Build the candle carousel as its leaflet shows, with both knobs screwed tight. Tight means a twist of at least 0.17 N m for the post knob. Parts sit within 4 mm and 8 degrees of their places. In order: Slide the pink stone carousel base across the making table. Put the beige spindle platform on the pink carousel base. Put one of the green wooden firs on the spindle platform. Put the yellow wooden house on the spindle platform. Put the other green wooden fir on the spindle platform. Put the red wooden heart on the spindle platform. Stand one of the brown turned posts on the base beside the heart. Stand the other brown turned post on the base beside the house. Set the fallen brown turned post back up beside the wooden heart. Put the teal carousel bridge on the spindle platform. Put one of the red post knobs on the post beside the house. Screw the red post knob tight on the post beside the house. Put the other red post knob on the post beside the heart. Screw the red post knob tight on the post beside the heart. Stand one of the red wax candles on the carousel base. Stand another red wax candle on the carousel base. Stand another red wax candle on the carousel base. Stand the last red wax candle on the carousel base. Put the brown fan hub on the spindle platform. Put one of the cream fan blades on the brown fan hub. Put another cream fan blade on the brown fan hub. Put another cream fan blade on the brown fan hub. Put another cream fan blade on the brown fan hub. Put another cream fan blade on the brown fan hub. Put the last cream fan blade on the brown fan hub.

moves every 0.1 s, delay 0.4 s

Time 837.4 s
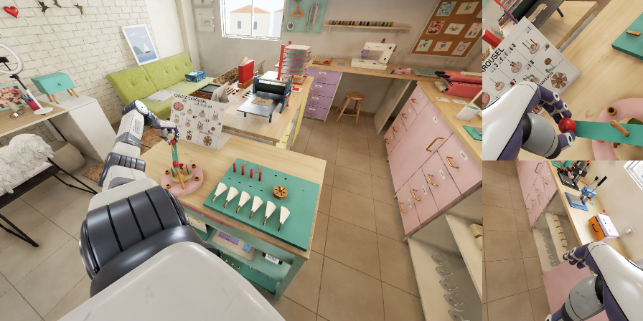C542 R613576276500600500592500538096t515488623i521606624m504606625r487607622l472604602e626541192 L414631428500600500435499424017t515469624i524437625m506437625r490458556l478458551e419588335 E551542

Lt501476491
L500500500500499500500t500487496i499507498m500506498
L500500500500497500500t500499500i500501500m500501500
L501500500500491500500t500502500i500498500m500498500
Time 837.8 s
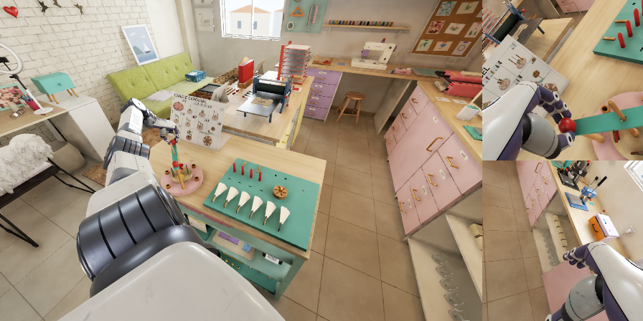C542 R613576276500600500592500538096t515488623i521606624m504606625r487607622l472604602e626541191 L414630428500600500423500437017t515469624i523437625m506437625r490457556l478458551e422580340 E551542

L500501500499479500500t500503500i500496500m500496500e492530478
L499501499500468500500t501503500i500496500m500496500
L499500499500460500500e495540471
L500499500500454500500t500502500i500498500r500502504l500501501
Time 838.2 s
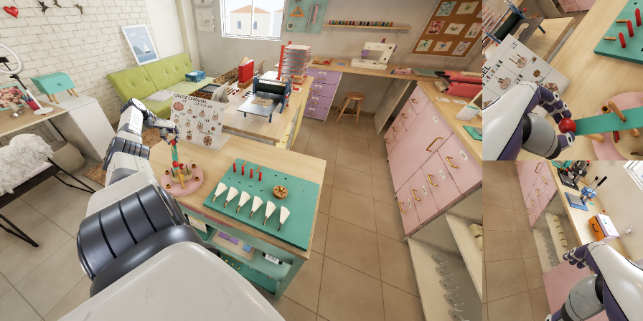C542 R613575276500600500592500538096t515488623i521606624m504606625r487607622l472604602e626541191 L414630428500600500424500435018t515470624i524437625m506437625r490457556l478458551e422581340 E551542

L501499501500448500500m500499500r500501503l500502505
L501500500500445500500t500501500r500502507l500501504
L501500500500445500500r500501504l500501503
L501500501500444500500r500500503l500500502
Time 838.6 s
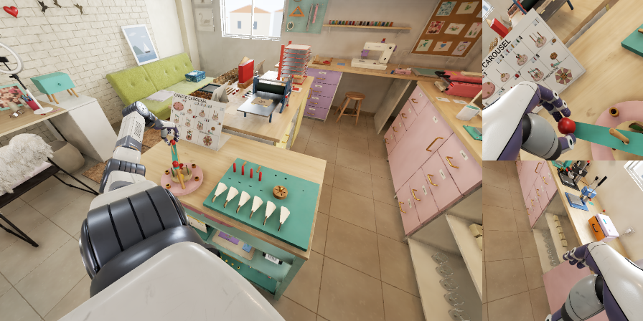C542 R613575276500600500592500538096t515488623i521606624m504606625r487607622l472604602e626541191 L414631428500600499454499411026t515473624i524433625m506432625r490457556l478458551e419594330 E551542

L501500502500445501500r500500502
L501500501500445501500l501500502
L500500501499445501500r500500502
L500500500499445500500r500500502l500500502
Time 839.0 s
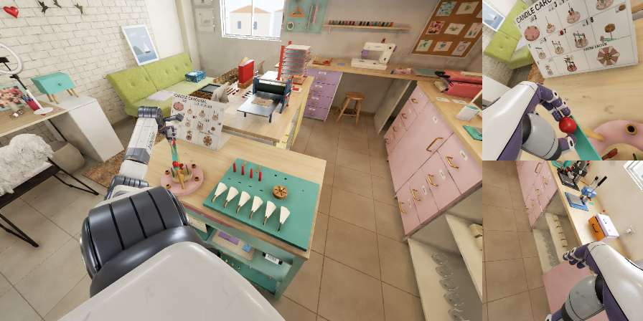C542 R613575276500600500592500538096t515488623i521606624m504606625r487607622l472604602e626541192 L414631428501600499526499403028t515475624i524432625m506432625r490459562l478460555e420603325 E551542

L500500500499448500500l500500502
L500499499499457500500r500501501
L499499499499463500500
L499499499499469501500
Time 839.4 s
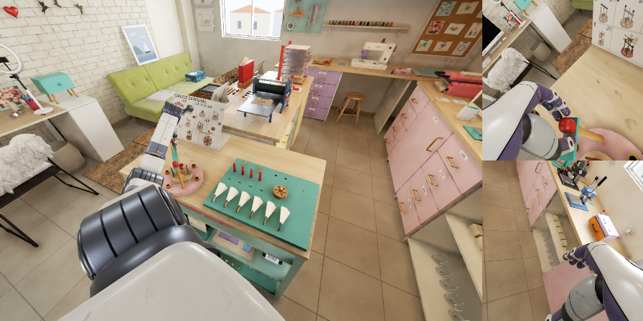C542 R613575276500600500592500538096t515488623i521606624m504606625r487607622l472604602e626541192 L414631428501600501585500447028t515475624i524432625m506431625r490459564l479460558e430602334 E551542

L499499500499480501500
L500500500
L500501500500499500500
hold
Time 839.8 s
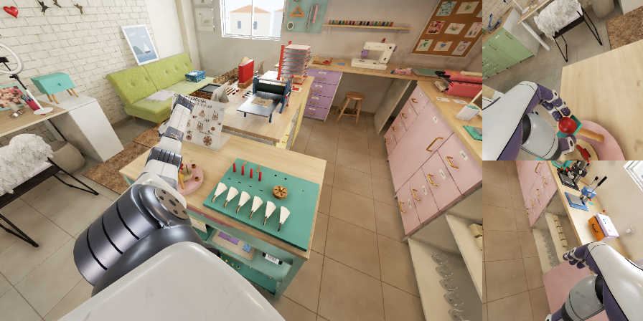C542 R613575276500600500592500538096t515488623i521606624m504606625r487607622l472604602e626541191 L414631428501600501600499507028t515475624i524432625m506431625r490460566l478460560e443592347 E551542

hold
L500500500
Lt500496500i500505500m501505500
L500500500500501500500
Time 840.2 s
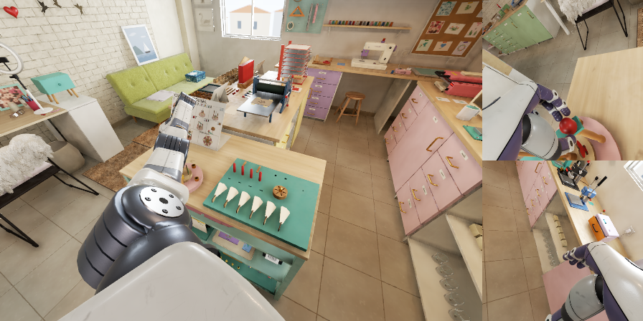C542 R613576276500600500592500538096t515488623i521606624m504606625r487607622l472604602e625541191 L414630428500600500597500525028t515475624i524432625m506431625r490460566l478460560e448585351 E551542

L499500500500503500500t500496500i500505500m500505500
L499500500500507500500t500496500i500504500m500503500
L500500500500512500500t501487497i499507498m499506498r500500499l501500499
L501500500500525499500t503474490i498513495m499512494r500500497l500500497e486532480
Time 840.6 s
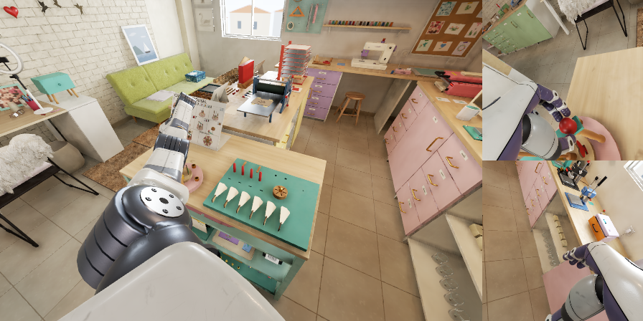C542 R613575276500600500592500538096t515488623i521606624m504606625r487607622l472604602e626541191 L414631428500600500597500525024t515473624i524434626m506434625r490460566l478460560e448585351 E551542

L501501500500538499500t503468486i497516494m499514493l501500497e483541472
L499500499500546500500t502473489i498514495m500512494r500500497
L499500499500550500500t502473489i498516494m500513494r500500497l501499498
L499500499500553500500t502474490i498516495m500513495r500500497l500500498
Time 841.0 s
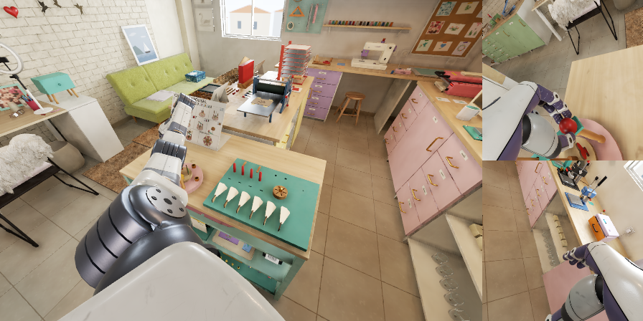C542 R613575276500600500592500538096t515488623i521606624m504606625r487607622l472604602e626541191 L414630428500600500599500512018t515470624i524437626m506438625r490460565l479460559e446589349 E551542

L499500499501553500500t501476491i498514495m500512495r500500497l500500498
L500500500501553500500t501479492i498513496m500510496r500500497l500500498
L501500501500553499500t501481494i498511497m499509497l500499498
L500500501500553499500t500484495i498510497m499508497r500499498l500499498
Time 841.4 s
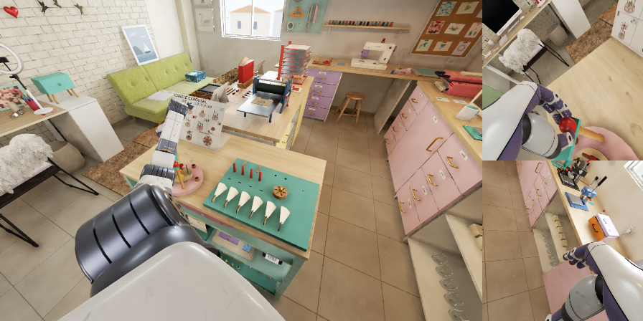C542 R613575276500600500592500538096t515488623i521606624m504606625r487607622l472604602e626541191 L414631428501600499586499449016t516469624i524437625m506438625r490460561l479460556e437603337 E551542

L500500501500553499500t500485495i498509497m499507497l500499498
L500501500500553499500t500486496m500506498r499499499
L500501500500553499500r499499499l500499499
L501500500500548499500t501484495m500507497
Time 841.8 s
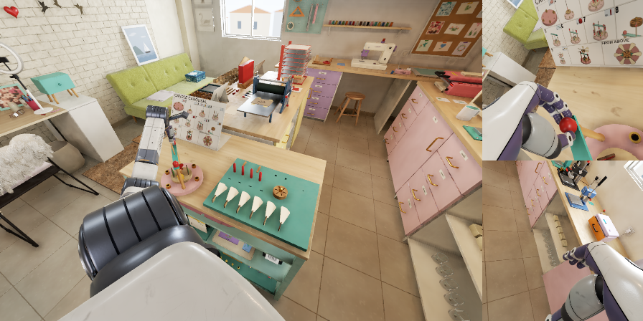C542 R613575276500600500592500538096t515488623i521606624m504606625r487607622l472604602e626541191 L414631428500600499530499404017t516469624i524437626m506438625r491460558l479459553e427607327 E551542

L501501501500541499500t501482494i498509497r500499499
L501501501500535499500r500499499
L500500500500527499500t501481494i498510497m500507497r500498499
Lt501479493i498512496m500509496
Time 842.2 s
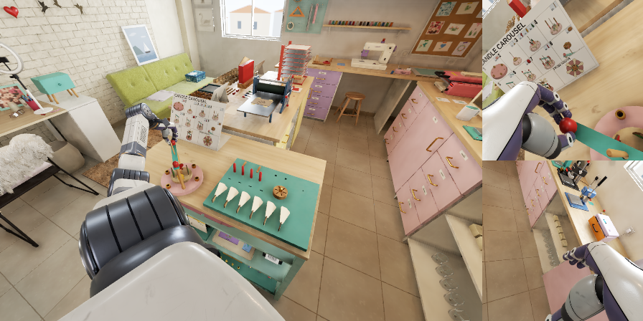C542 R613575276500600500592500538096t515488623i521606624m504606625r487607622l472604602e626541192 L414631428499600499458499409017t515470624i524438625m506438625r490459557l478458551e421599329 E551542

L499500499500504500500
hold
hold
hold
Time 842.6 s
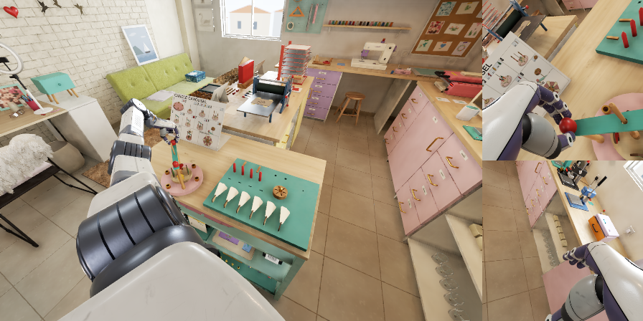C542 R613576276500600500592500538096t515488623i521606624m504606625r487607622l472604602e626541191 L414631428500600499424500436017t515470624i524437625m506438625r490457556l478458551e423583340 E551542

L500500501500498500500t501483495i499509497m500507498
L501500501500494500500t500493498i500504499m500503499
L501500501500484500500t500501500i500499500m500499500
L500500500500473500500t500503500i499497500m500497500
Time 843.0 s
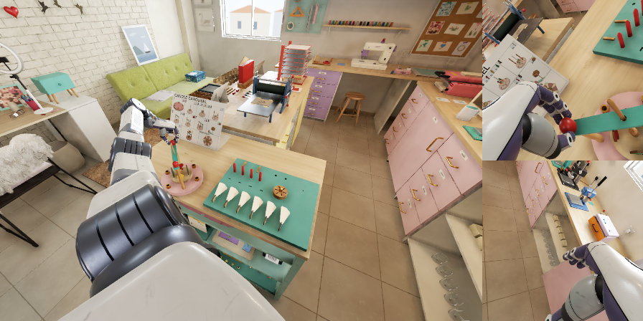C542 R613575276500600500592500538096t515488623i521606624m504606625r487607622l472604602e626541192 L414631428500600500423500436017t515470624i524437625m506439625r490457556l478458551e424581341 E551542

L499500499500465500500t500504500i499495500m500495500
L499500499500458500500
L500500499500451500500i500497500m500497500r500501502l500501501
L500500500500446500500m500498500r500502503l500502503e507527484
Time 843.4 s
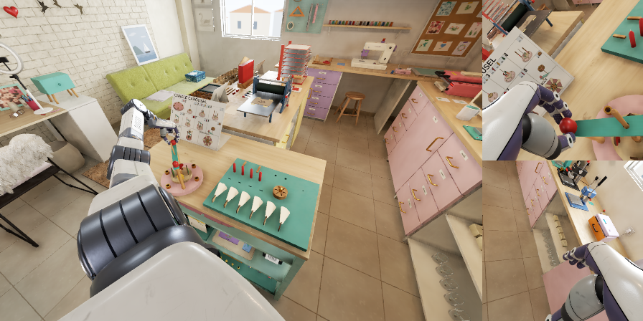C542 R613576276500600500592500538096t515488623i521606624m504606625r487607622l472604602e626541191 L414631428500600499433499426020t515472624i524436626m506437625r490457556l478458551e422586338 E551542

L501500501500445500500r500502507l501502506
L501500501500445500500r500500504l500500504
L501501501500445501500r500500503l500500502
L501501501500445501500r500500502l500500502
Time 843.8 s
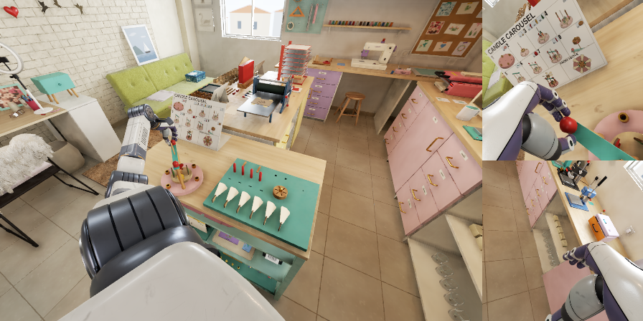C542 R613575276500600500592500538096t515488623i521606624m504606625r487607622l472604602e626541192 L414631428500600499488499401028t515475624i523431625m506432625r490457557l478459552e420600327 E551542

L501500501500444500500
L501499500499444500500r500500502
L500499500499446500500r500500502l500500501
L500499500499453501500
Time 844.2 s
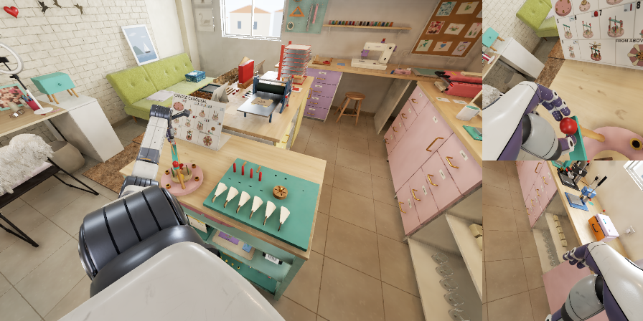C542 R613575276500600500592500538096t515488623i521606624m504606625r487607622l472604602e626541192 L414631428501600500559500420029t515475624i523431625m506431625r490459562l478460556e426606327 E551542

L500499500499461501500r500501501e525466530
L499500500499466500500r500501501l501501501
L498499499499474500500
L500500499499487500500
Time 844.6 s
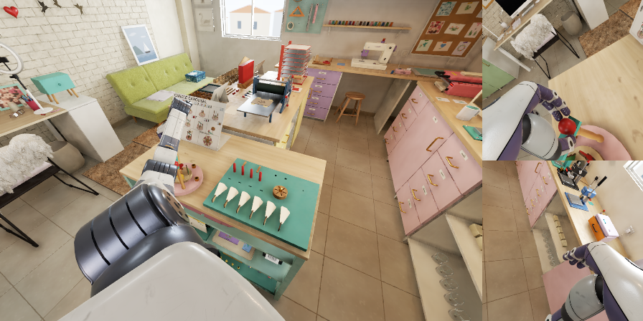C542 R613575276500600500592500538096t515488623i521606624m504606625r487607622l472604602e626541191 L414631428501600501598499482029t515475624i523431625m506431625r490459565l478460558e438601339 E551542

hold
L500500500500500500500
hold
Lt500496500i500505500m500505500
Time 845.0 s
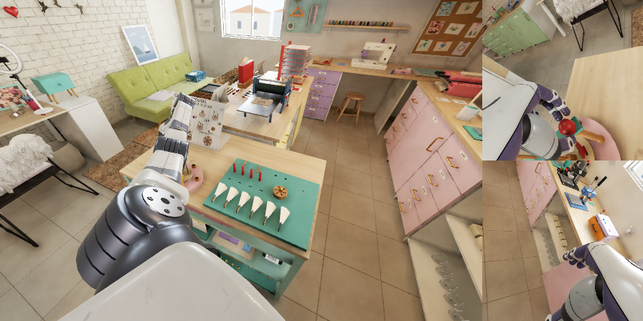C542 R613576276500600500592500538096t515488623i521606624m504606625r487607622l472604602e626541191 L414631428500600500597500524029t515475624i523431625m506431625r490460566l479461560e448587351 E551542

L501500500500501500500
L501500500500503500500t500496500i500505500m500505500
L501500500500506500500t500496500i500504500m500504500
L500500500500512500500t501494499i500504499m500503499
L500501500500525500500t502479493i499510497m500509496r500500497l500500498e484532480
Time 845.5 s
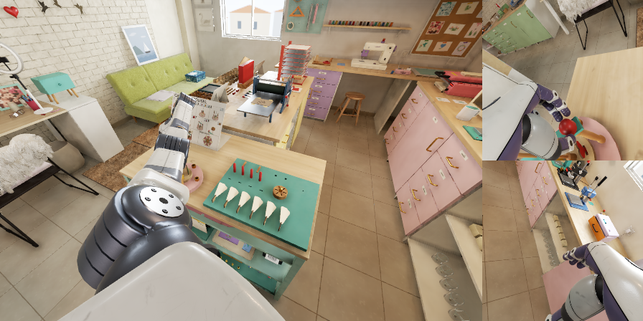C542 R613576276500600500592500538096t515488623i521606624m504606625r487607622l472604602e626541191 L414631428500600500597500525024t515473624i524434626m506434625r490460566l479461560e449585352 E551542

L499501500500538499500t504467486i498515494m499515492
L499501499500547500500t503471488i498514495m499513494r500500497l501500497
L499500499500551500500t502472489i497515495m499514494r500500497
L500500499500553500500t502474490r500500497l501499497
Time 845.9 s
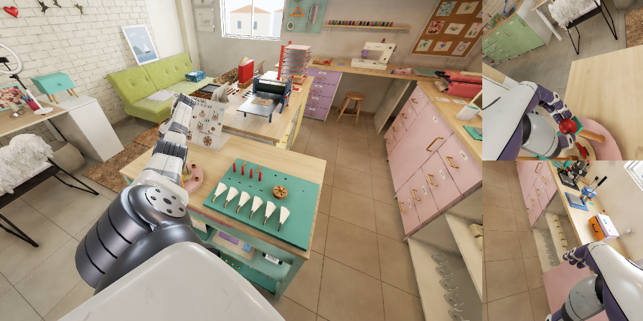C542 R613576276500600500592500538096t515488623i521606624m504606625r487607622l472604602e626541191 L414630428500600500599500513019t515471624i524437625m506437625r490460566l479461559e447589349 E551542

L500500500500553499500t501475491i497514495m500513495r500500497
L500501500501553499500t501478492i498512496m500511496r500500497l500500498
L500501501501554500500t501481493i498511496m500510496l500500498
L500501501501554500500t500483495i499509497m500508497r500499497l500500498
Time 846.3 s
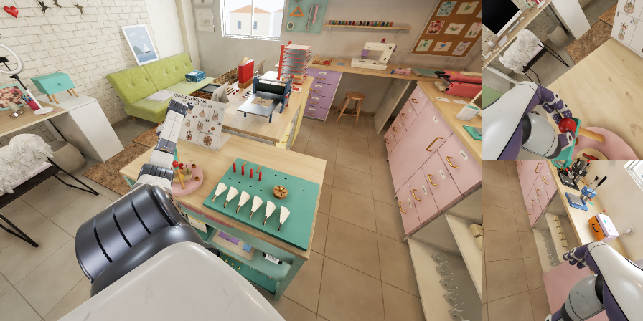C542 R613575276500600500592500538096t515488623i521606624m504606625r487607622l472604602e626541191 L414630428500600500586500449016t516469624i524438625m505438625r490460562l479461556e436603337 E551542

L500501501500553499500t500485495l500499498
L499501501500553499500i499508497
L500501501500553499500m500507497r499499499l500499499
L500501500501547499500t500483495i498509498m500508497l500499499
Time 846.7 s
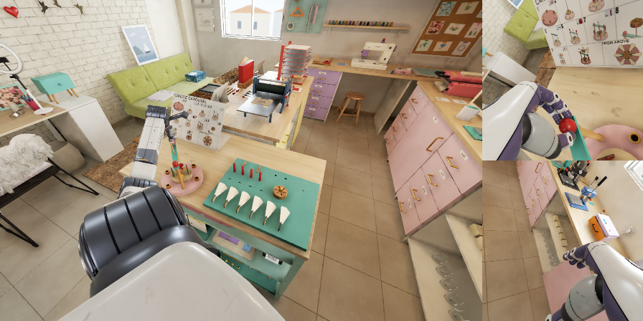C542 R613575276500600500592500538096t515488623i521606624m504606625r487607622l472604602e626541192 L414630428499600499529500404017t516469624i524438625m505438625r490460559l479460553e425606327 E551542

L501501500500540499500t500479493i498511497m500510496r500498499
L501501501500534499500t501477492i498512496m500511495
L500501501500527499500t501478492
L499501500500515500500t501479493i498510496m500510496
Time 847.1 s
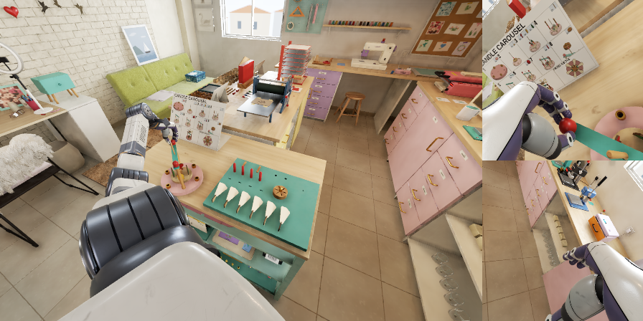C542 R613575276500600500592500538096t515488623i521606624m504606625r487607622l472604602e626541192 L414630428499600499458499409017t516470624i524438625m506438625r490459557l478459551e420598329 E551542

Lt501480493r499500500
L500501500500501500500
hold
hold
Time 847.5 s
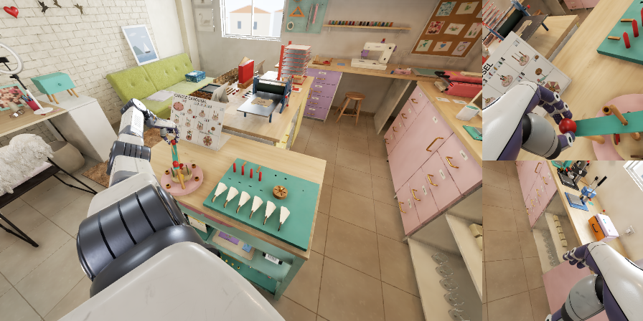C542 R613575276500600500592500538096t515488623i521606624m504606625r487607622l472604602e626541192 L414630428500600500424500435016t515470624i525439625m506438625r490457556l478459551e423583340 E551542

L500501500t501479493
hold
L500501500500499500500t501487496i498506498m500506497
L500500500500497500500t500498500i500501500m500501500
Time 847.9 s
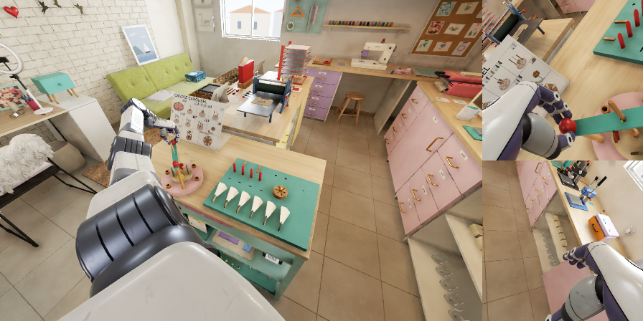C542 R613575276500600500592500538096t515488623i521606624m504606625r487607622l472604602e626541192 L414630428500600500423500437016t515470624i524438625m506438625r490457556l478459551e424581342 E551542

L500501500500491500500t500502500i500498500m500498500
L500501500500480500500t500504500i500497500m500497500
L500501500500469500500t500504500i500496500m500496500
L499499499500462500500m500497500
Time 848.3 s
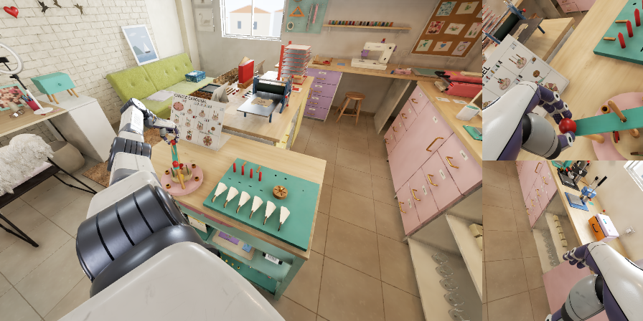C542 R613575276500600500592500538096t515488623i521606624m504606625r487607622l472604602e626541192 L414630428500600500423500436017t515470624i524438625m506437625r490457556l478459551e423581341 E551542

L500499499500454500500t500501500i500497500m500497500r500501504l500501503
L500500500500449500500
L501500501500446500500r501503504l501502506e509523488
L501500501500445500500i499499500r500501505l501501503
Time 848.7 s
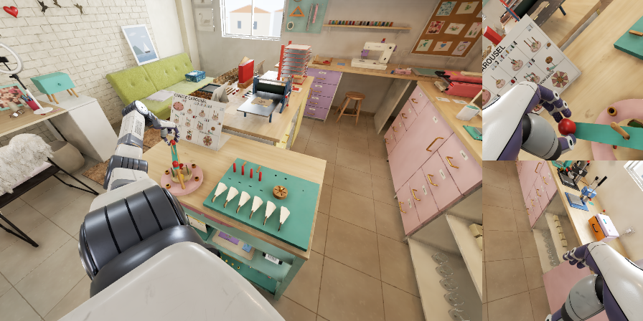C542 R613575276500600500592500538096t515488623i521606624m504606625r487607622l472604602e626541191 L414631428500600499447499415026t515474624i524434625m506433625r490457556l478459551e420591334 E551542

L502500501500445500500r500501505l500500503
L501500501500444500500r500499503l500500502
L501499501500444500500r500500502
L500499501499445500500r500500502l500500502
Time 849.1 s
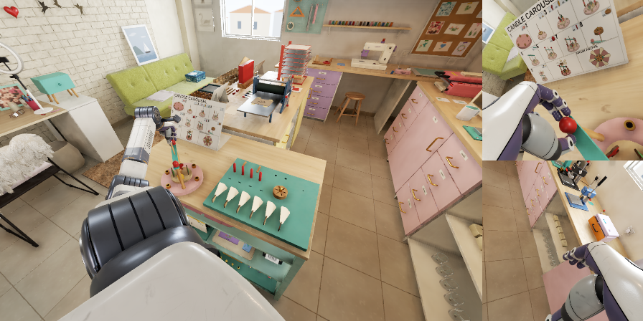C542 R613575276500600500592500538096t515488623i521606624m504606625r487607622l472604602e626541192 L414631428500600499514499401028t515475624i524432625m506431625r490460561l478461556e420603325 E551542

L500500500499445501500
L500500500499447501500l501500501
L500500500499456500500e528468533
L499499500499464500500
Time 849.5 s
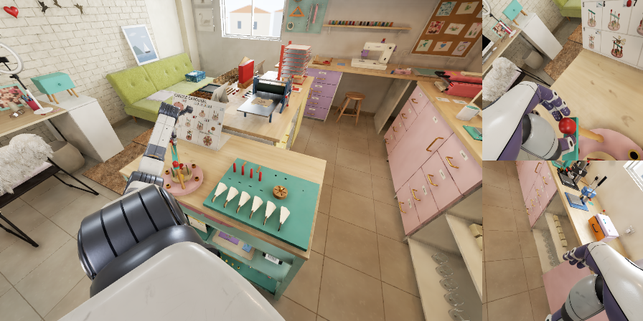C542 R613575276500600500592500538096t515488623i521606624m504606625r487607622l472604602e626541192 L414630428501600501579500438029t515475624i523431625m506431625r490460565l478461558e429605331 E551542

L498499499499468500500
L500499499499478500500
hold
hold
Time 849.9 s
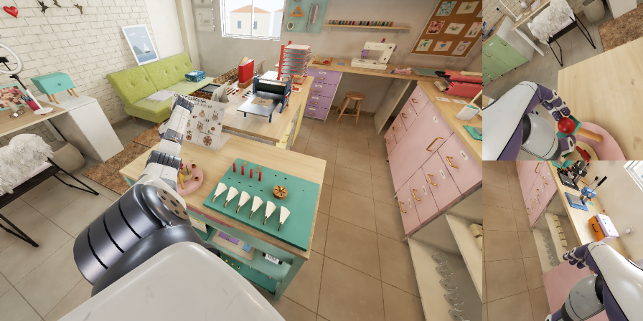C542 R613575276500600500592500538096t515488623i521606624m504606625r487607622l472604602e625541191 L414631428501600501600499500029t515475624i523431625m506431625r490460566l479461559e441596344 E551542

hold
L499500500500501500500t500496500i500504500m500505500
L499500500500503500500
L499500500500507500500t500496500i500505500m500505500
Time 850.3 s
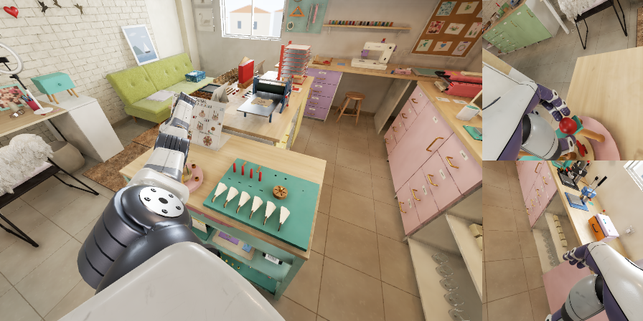C542 R613576276500600500592500538096t515488623i521606624m504606625r487607622l472604602e625541191 L414630428500600500597500525029t515475624i523431625m506431625r490460566l479461559e449585352 E551542

L500501500500512500500t500496500i500505500m500504500
L501501500500524500500t501494499i500503499m500503499r500500499e486532481
L501501500500536499500t502480493i499509497m500509496r500500497l500500498e484541473
L499501499500545500500t503467486i498515494m500514493
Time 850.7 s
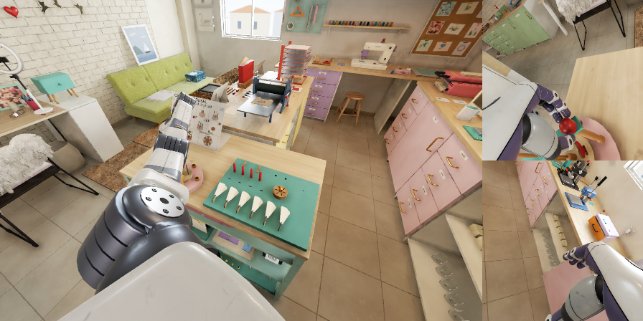C542 R613575276500600500592500538096t515488623i521606624m504606625r487607622l472604602e626541191 L414630428500600500597500523022t515472624i523435625m506435625r490460566l479461559e448585351 E551542

L498501499500550500500m500514493r500500497l501500497
L499501499500553500500i497517494m499516493r500500497
L499500500500553500500i497516494m499515493r500500497l501500498
L500501500501553500500t501472488i497515495m499514494r500500497l500500498
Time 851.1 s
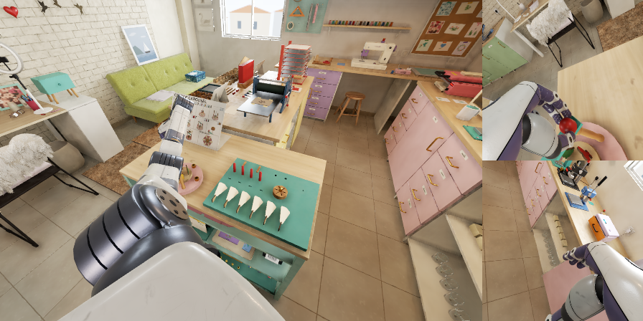C542 R613575276500600500592500538096t515488623i521606624m504606625r487607622l472604602e626541191 L414630428501600500599499485017t516469624i524437625m506438625r490460565l479461558e443596344 E551542

L500501500501554499500t501474490i498514495m500512495r500500497l500500498
L500501500500554499500t501476491i498513496l500500498
L499501500500553499500t500478492i498512496m500511496r500499497l500499498
L500502501500553499500t500480493m500510496l500499498
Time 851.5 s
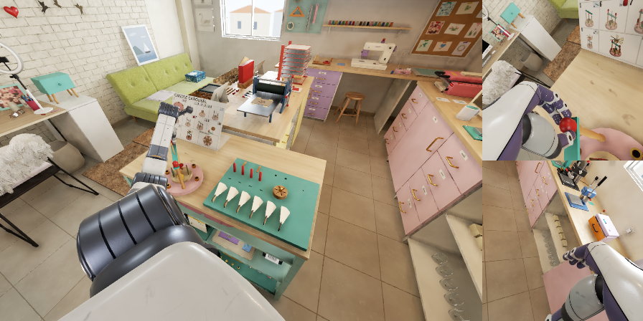C542 R613575276500600500592500538096t515488623i521606624m504606625r487607622l472604602e626541192 L414630428500600499564500423016t516468624i524437625m506438625r490460561l479460555e432606331 E551542

L500502501500553499500t500481493i498511496m500509496
L500501501500548499500t499482494i498510497m500509497r499499499l500499499
L501501501500540499500
L501501501500533499500t500479493i498511497m500509496r500498499l500499499
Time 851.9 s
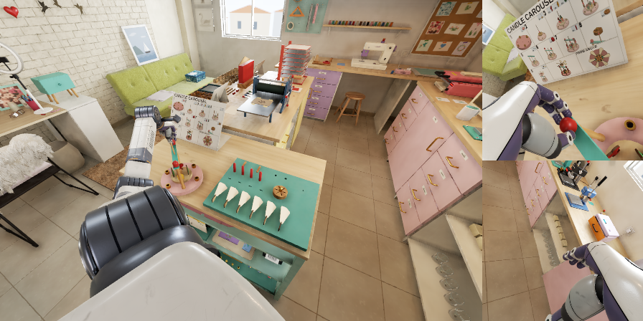C542 R613575276500600500592500538096t515488623i521606624m504606625r487607622l472604602e626541192 L414630428499600500495500400016t516469624i524437625m505438625r490460558l479460553e423605326 E551542

L500501500500528500500
L499501500500517500500
hold
Lt500480493
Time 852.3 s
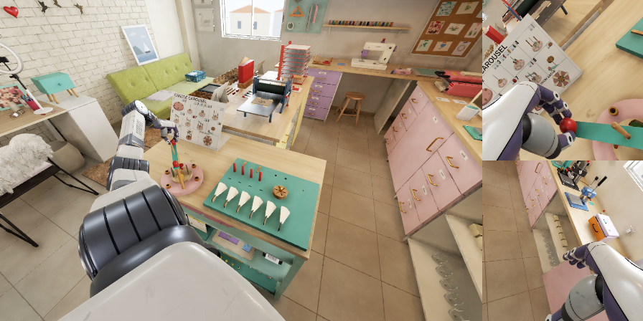C542 R613575276500600500592500538096t515488623i521606624m504606625r487607622l472604602e626541192 L414630428500600500438500422017t515469624i524437625m505438625r490458557l478459551e421592334 E551542

hold
Lt500481494i498510497m500508497
Lt500491498i499505499m500504499
L500500500500497500500t500501500i500499500m500499500
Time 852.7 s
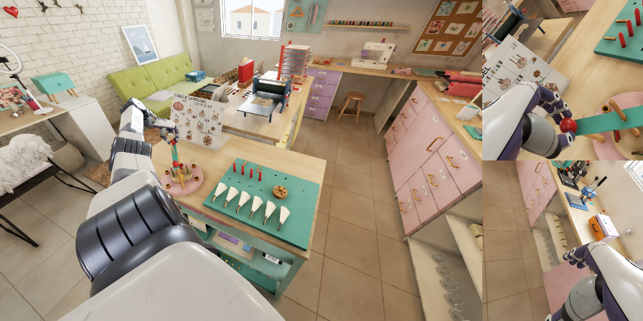C542 R613575276500600500592500538096t515488623i521606624m504606625r487607622l472604602e625541192 L414630428500600500423500436016t515469624i524437625m505438625r490457556l478458551e424581341 E551542

L501501500500488500500t500502500i500498500m500498500
L500501500499477500500t500504500i500496500m500496500
L499501499500468500500i500496500m500496500
L499499500500460500500
L500500499500453500500m500498500r500502503l500501501
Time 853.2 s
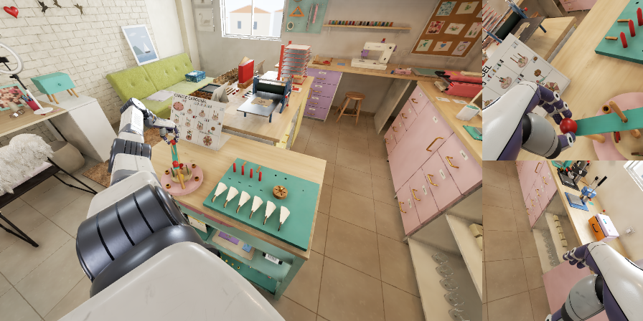C542 R613575276500600500592500538096t515488623i521606624m504606625r487607622l472604602e625541192 L414630428500600500425500434020t515471624i525436626m505437625r490457556l478458551e423582341 E551542

L500499500500448500500t500501500i499499500r500502506l501502505
L501500500500446500500m501499500r500501504l500502504e511522489
L501500501501446500500r500500502l500500504
L501500501500446500500r500500502l500501504
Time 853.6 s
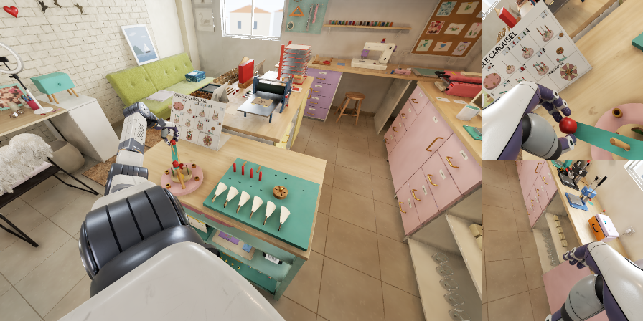C542 R613575276500600500592500538096t515488623i521606624m504606625r487607622l472604602e626541192 L414630428500600499463499407027t515474624i525432625m505433625r490457556l478458551e420596331 E551542

L501500501500444500500l501501504
L500499501500445500500r500500502
L500500501499445500500r500500502
L500500500499445500500
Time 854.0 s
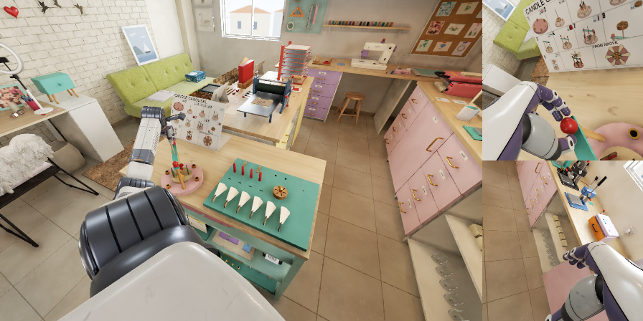C542 R613576276500600500592500538096t515488623i521606624m504606625r487607622l472604602e626541192 L414631428501600500536500407028t515475624i524431626m506432625r490459561l478460556e424605326 E551542

L500500500499449501500r500500502
L500500500498457501500e528466533
L499499500498464500500
L498499499499470500500
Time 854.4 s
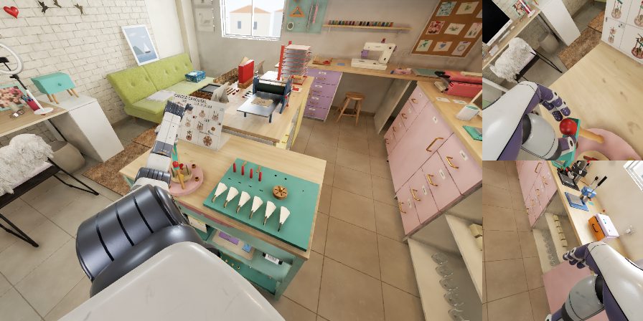C542 R613576276500600500592500538096t515488623i521606624m504606625r487607622l472604602e626541192 L414631428501600501590499457028t515475624i524431626m506432625r490459564l479461559e434604334 E551542

L500500499500481500500r500501501
hold
L500500499
hold
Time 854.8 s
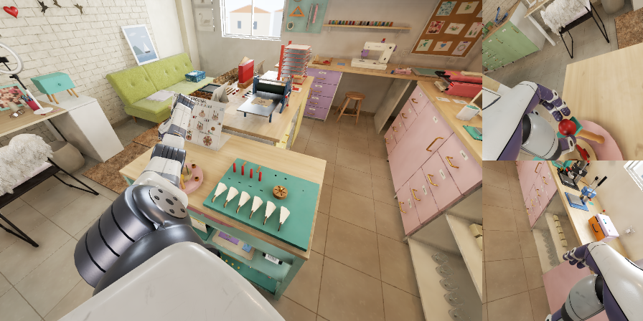C542 R613575276500600500592500538096t515488623i521606624m504606625r487607622l472604602e626541191 L414631428500600500599500514028t515475624i524431626m506432625r490459565l479461559e445592347 E551542

L500500500
hold
Lt500499500i500502500m500501500
L500500500500501500500t500495500i500505500m500505500
